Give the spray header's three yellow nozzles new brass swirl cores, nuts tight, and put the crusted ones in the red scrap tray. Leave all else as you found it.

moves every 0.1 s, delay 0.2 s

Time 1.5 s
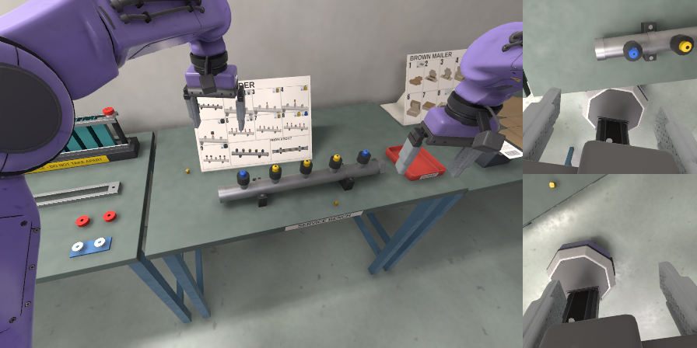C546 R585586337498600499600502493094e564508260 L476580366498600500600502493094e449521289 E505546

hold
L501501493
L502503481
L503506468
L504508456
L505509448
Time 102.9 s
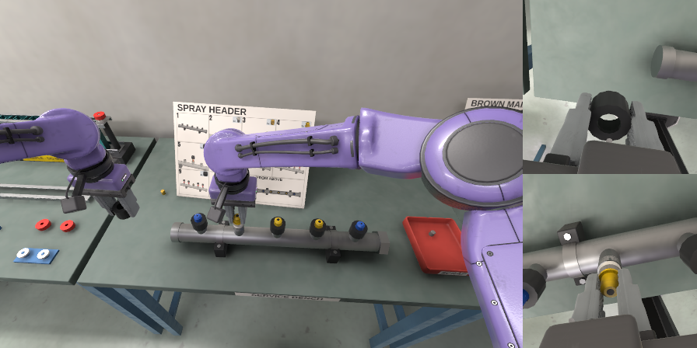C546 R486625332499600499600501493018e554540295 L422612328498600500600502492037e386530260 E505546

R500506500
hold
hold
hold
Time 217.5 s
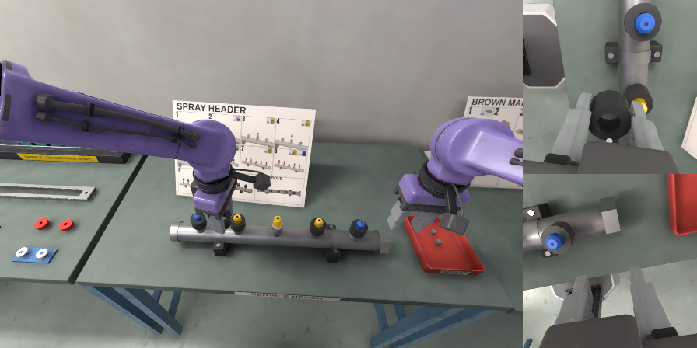C546 R580609317498600499600502493039e629553250 L485613325499600498520502598037e433512277 E505546

R530500493 L552499511501478499500e546508508
R519500495499500499497 L549500510501480499500
L544501511501481500500
L537505509500483500500
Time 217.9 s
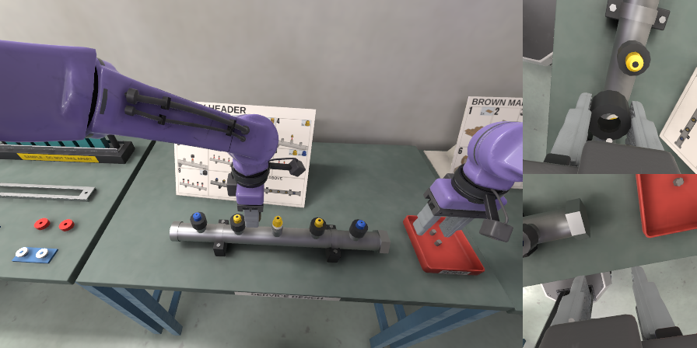C546 R590609315498600499600502494040e632559243 L501613329500600498496502600037e448514279 E505546

R501500500500500500500 L529510508500485500500
L519514505500488499500
L510515502500491499500
L503511501
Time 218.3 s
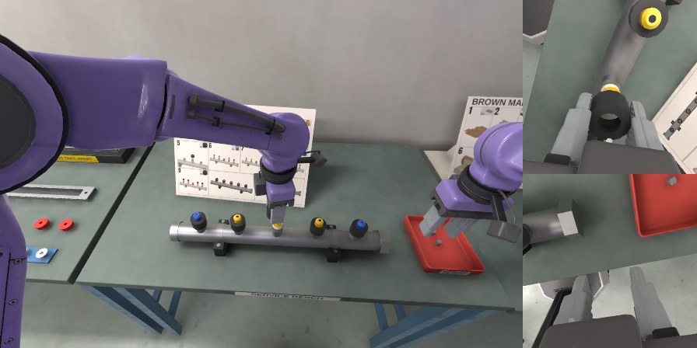C546 R591609315498600499600502494040e632560242 L511616332500600498478503598037e458517281 E505546

hold
hold
hold
hold
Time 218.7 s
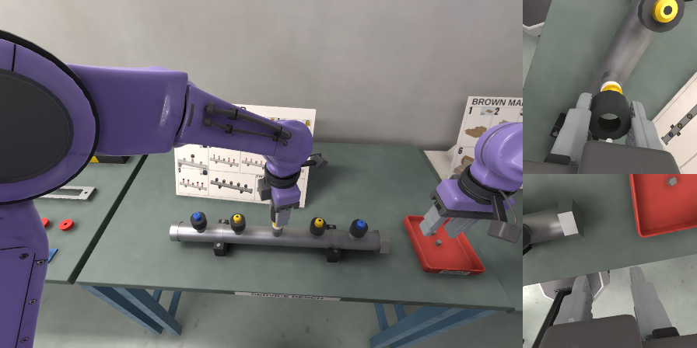C546 R591609315498600499600502494040e633560242 L512618332501600498475503597037e460518282 E505546

L501503500
L501506501
L500510501
L500512501
L500513501
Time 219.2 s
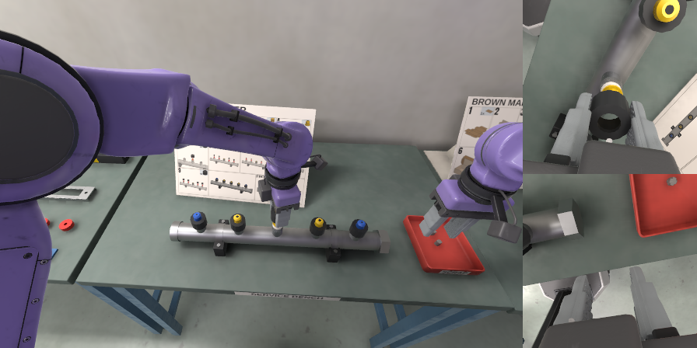C546 R591609315498600499600502494040e633560243 L512619332501600498475503597037e460519282 E505546

L500513500
L500509500
hold
hold
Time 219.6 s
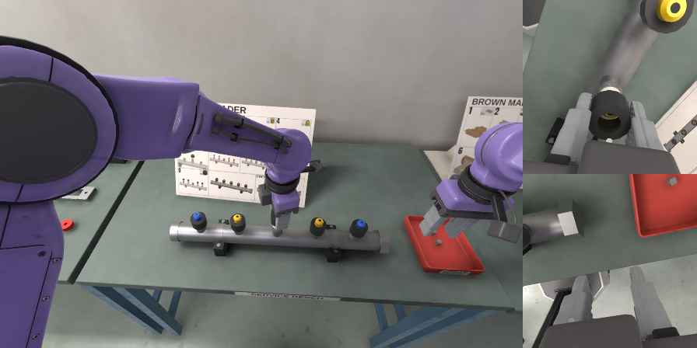C546 R591609315498600499600502494040e632560242 L512623332501600498475503597037e462521284 E505546

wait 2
L500503500
L500507500e500503504
L500509500
L500510500
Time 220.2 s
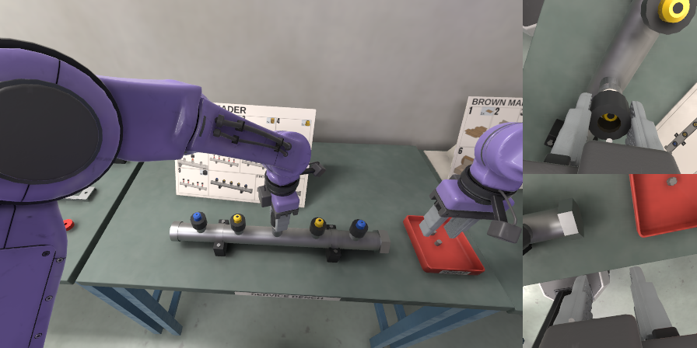C546 R591609315498600499600502494040e632560243 L512625332501600498475503597037e462521284 E505546

L500509500
L500509500
L500508500
L500506500
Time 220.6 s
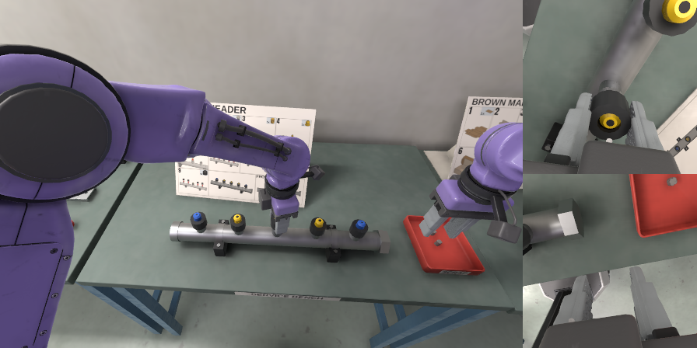C546 R591609315498600499600502494040e633560242 L512628332501600498475503597037e462522285 E505546

L500504500
hold
hold
L500502500500509500500
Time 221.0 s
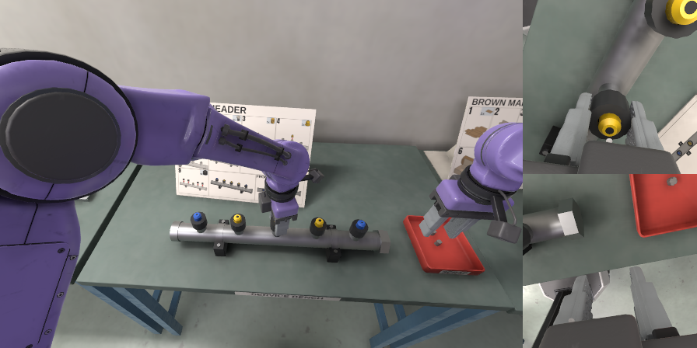C546 R591609315498600499600502494040e633560243 L512629332501600498475502597037e463523286 E505546

L500502500500519500500
L500502500500534500500e486505512
L500502500500547500500
L500502500500555500500
L500502500500559500500e477511519
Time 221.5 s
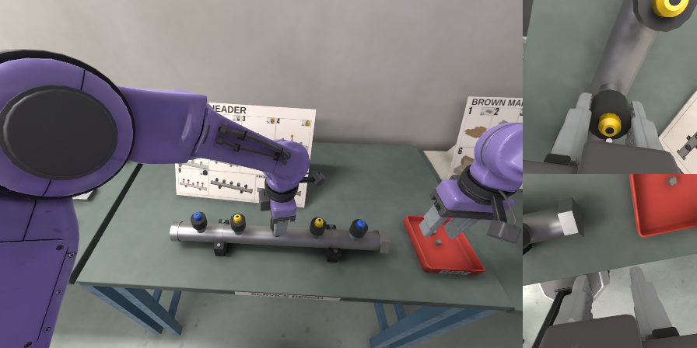C546 R591609315498600499600502494040e633560243 L512629332500600498496502600037e460524289 E505546

L500502500500561500500
L500502500500561500500
L500502500500562500500e477516519
L500502500500561500500
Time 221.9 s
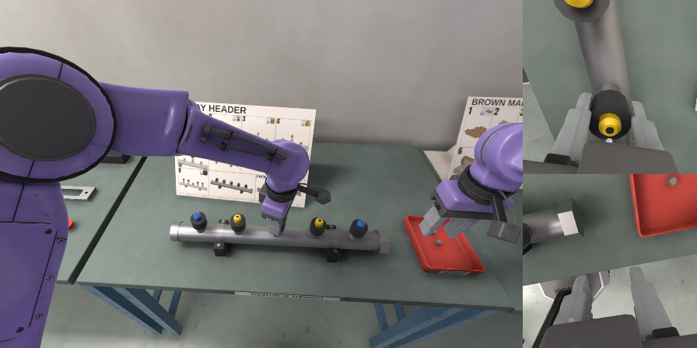C546 R591609315498600499600502494040e633560243 L512629331499600498555502584037e453527294 E505546

L500502500500562500500
L500502500500561500500e479520517
L501502500500562500500
L501502500500561500500
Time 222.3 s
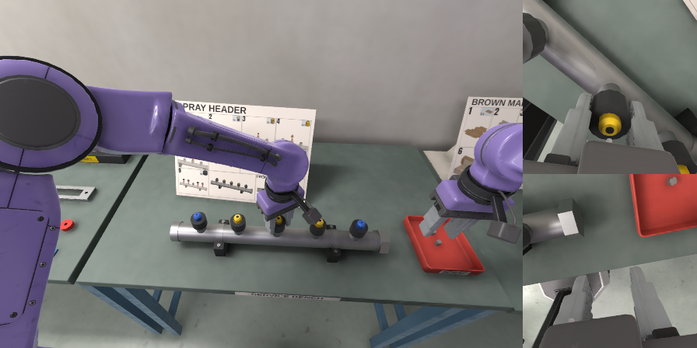C546 R592609315498600499600502494040e633560243 L511629330498600499594502534037e446532299 E505546

L501502500500562500500e482523515
L501502500500561500500
L501502500500562500500
L501502500500561500500e485524513
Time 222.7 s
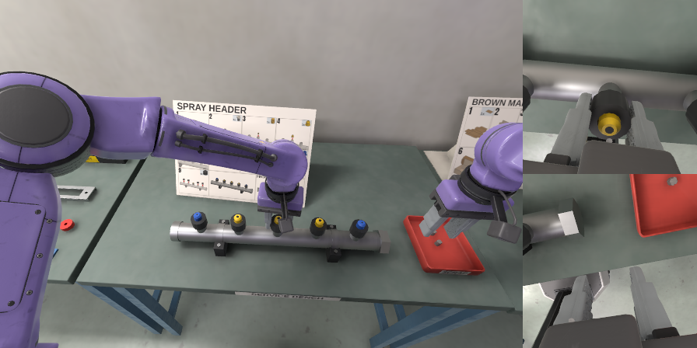C546 R592609315498600499600502494040e633560243 L510629330498600501593502462037e441538303 E505546

L501502500500562500500
L501502500500561500500
L501502500500562500500e489525509
L501502500500561500500
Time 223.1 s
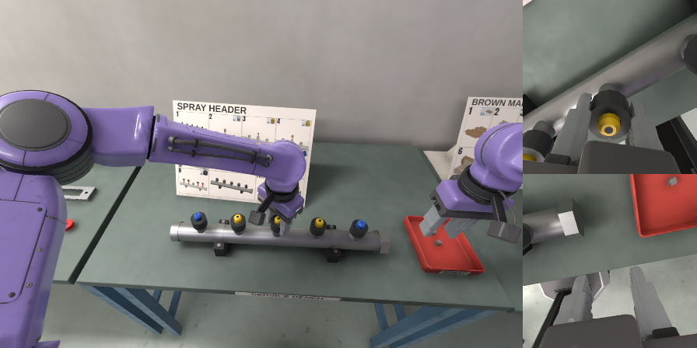C546 R592609315498600499600502494040e633560243 L509630330498600502558502418037e436545307 E505546

L501502500500562500500e490526508
L501502500500562500500
L501502500500562500500e492524507
L501502499500561500500
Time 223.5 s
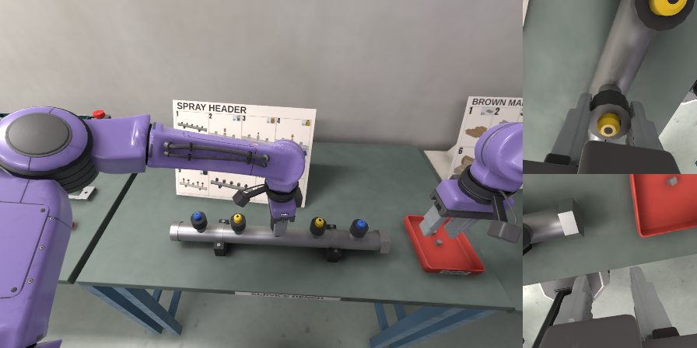C546 R592608315498600499600502494040e633560243 L509629332500600502488502401037e433552309 E505546

L501502499500561500500e494524506
L501502499500561500500
L501502499500562500500e495524504
L501502499500562500500
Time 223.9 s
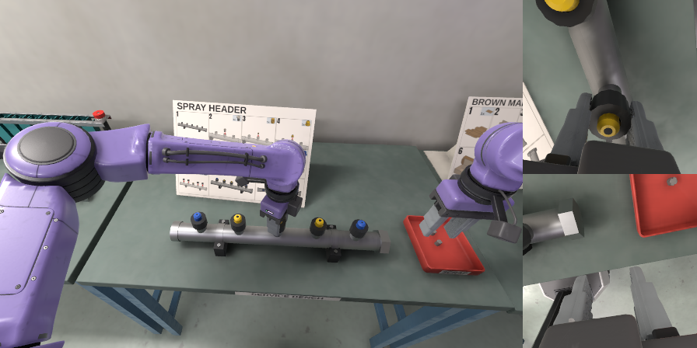C546 R592609315498600499600502494040e633560242 L509629333501600502437502423037e431559311 E505546

L501502499500562500500e496524503
L501502499500561500500
L501502499500561500500e498523503
L500502499500561500500
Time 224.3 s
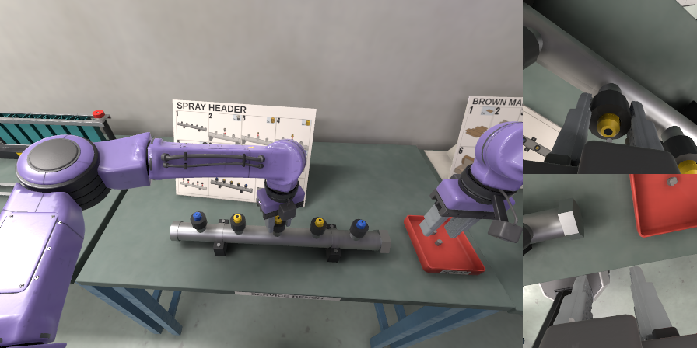C546 R592608315498600499600502494040e633560242 L510629333502600501401502485037e430564311 E505546

L500502499500562500500e499523502
Re500502501 L500502499500562500500
L500502499500562500500
L500502499500562500500
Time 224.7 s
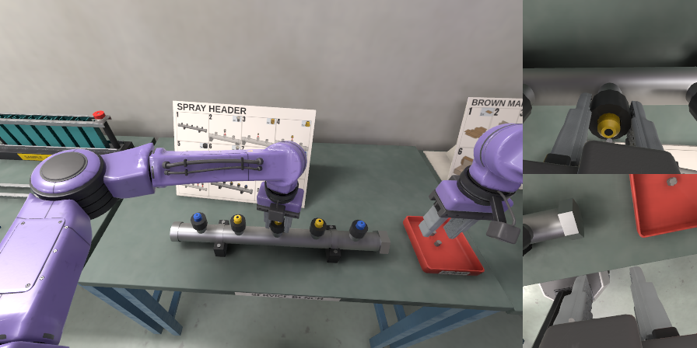C546 R592610315498600499600502494040e633560242 L511630333502600499408502540037e429572312 E505546

L500502499500562500500e501520500
L500502499500560500500
L500501499500552500500
L500501499500542500500e501516499
